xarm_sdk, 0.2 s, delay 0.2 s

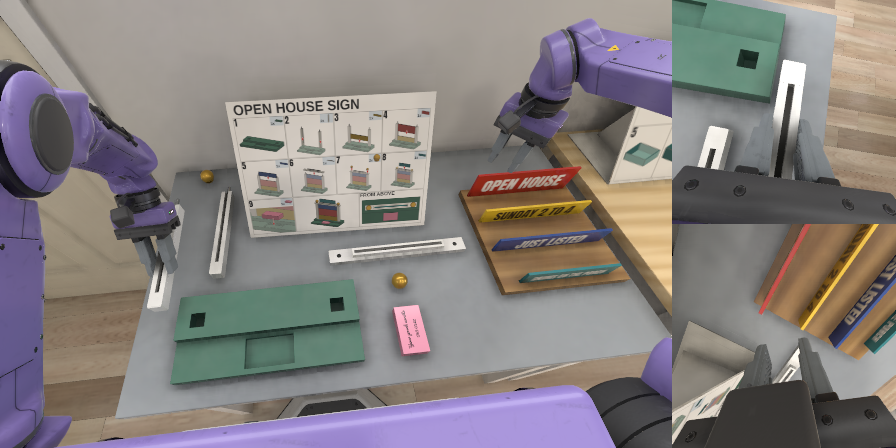R 540 -397 942, 0 0 -100, -75 -66 0, 32. L 420 305 842, -58 -4 -81, -2 100 -3, 25. Base. Head -6 56. Camera 122 -7 1384, 56 -6 -83, -10 -99 0
right.set_servo_cartesian([540.3, -396.9, 942.0, -180.0, 0.1, -48.5])
right.set_gripper_position(293)
left.set_servo_cartesian([419.6, 304.9, 842.2, -177.5, -35.7, 179.7])
left.set_gripper_position(230)
base.move(0.0, 0.0, 0.0)
head.move(-5.9, 56.0)

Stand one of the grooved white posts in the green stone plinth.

right.set_servo_cartesian([539.9, -397.3, 942.1, -179.9, 0.0, -48.5])
left.set_servo_cartesian([421.2, 242.6, 870.5, -167.6, -22.6, 163.5])
left.set_gripper_position(140)
